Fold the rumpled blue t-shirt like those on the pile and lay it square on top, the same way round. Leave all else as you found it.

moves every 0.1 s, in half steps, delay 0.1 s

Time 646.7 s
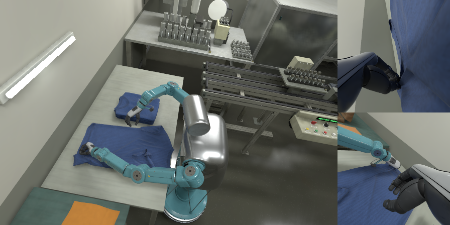C547 R468758452502596473407491464025t515527624i521566625m504567625e534733528 L386795413424563485533517407000t514459624i522450626m505453624e491755362

L500502500
hold
hold
hold
Lt505471486i496521490
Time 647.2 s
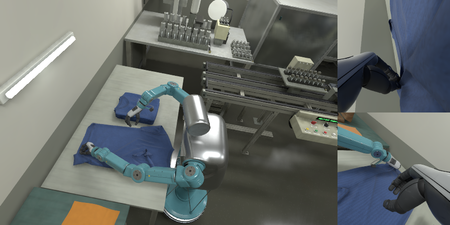C547 R468758451502596473407491464025t515527624i521566625m504567625e534733528 L386796413424563485533518407000t514459624i522450626m505453624e491755362

Lt504480491i497513494m499501498
Lt502499498i499497499m499489502
Lt502512500i500487500m499485502
Lt503515501i501486500m500489502
Lt503515501i500486500m500491501
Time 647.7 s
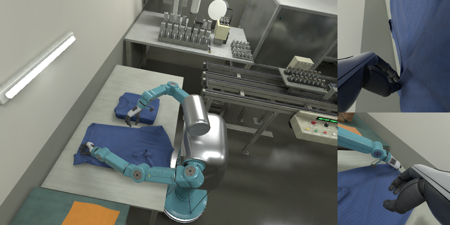C547 R468758452502596473407491464025t515527624i521566625m504567625e534733528 L386796413424563485533518407012t515467624i521439626m504440625e491755362

Lt501506500i500494500m500495500
Lt500501500i500499500
Lt499498500
hold
Lt500499500i500501500
